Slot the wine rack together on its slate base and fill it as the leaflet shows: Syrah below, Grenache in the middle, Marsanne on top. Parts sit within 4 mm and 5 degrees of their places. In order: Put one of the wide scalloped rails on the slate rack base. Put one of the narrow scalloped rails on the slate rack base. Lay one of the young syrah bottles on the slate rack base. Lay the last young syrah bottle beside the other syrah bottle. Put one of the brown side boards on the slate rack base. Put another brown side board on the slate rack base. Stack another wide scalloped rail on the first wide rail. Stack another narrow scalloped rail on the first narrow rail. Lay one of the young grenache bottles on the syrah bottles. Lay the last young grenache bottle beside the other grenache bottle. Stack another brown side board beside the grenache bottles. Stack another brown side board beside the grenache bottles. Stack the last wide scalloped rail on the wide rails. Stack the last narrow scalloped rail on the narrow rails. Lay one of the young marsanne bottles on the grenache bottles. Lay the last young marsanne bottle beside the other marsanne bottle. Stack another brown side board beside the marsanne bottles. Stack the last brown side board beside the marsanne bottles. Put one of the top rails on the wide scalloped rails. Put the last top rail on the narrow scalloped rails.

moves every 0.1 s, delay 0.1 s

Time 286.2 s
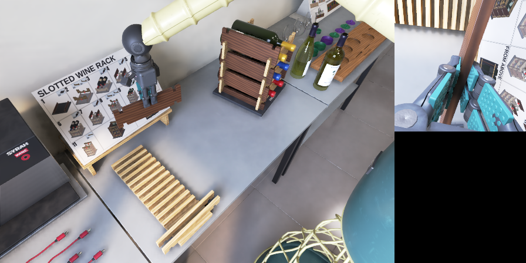C551 R461656419499600501449499586012e570549428

R537470530499511499500
R538471530499512499500
R538472530500512499500e538476517
R537472530500511499500e539478516
R538474532500511499500e538479514
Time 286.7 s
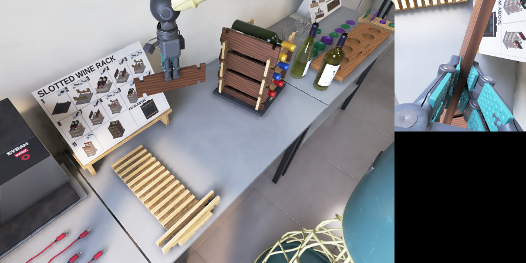C551 R479642433499600500466499594012e587536436

R538475533500512499500e539480512
R539477533500511499500e539483512
R539478533500511499500e539485511
R539478533500512500500e539486509
R539480534500511500500e539487508
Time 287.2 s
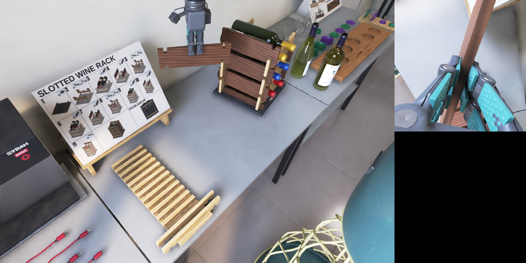C551 R502628453499600500490500599012e614524444

R539481534500511499500e538490508
R539482534500512499500e536492507
R539484535500511499500e537493506
R540485536500511499500e536494506
R541486535500511499500e536496505
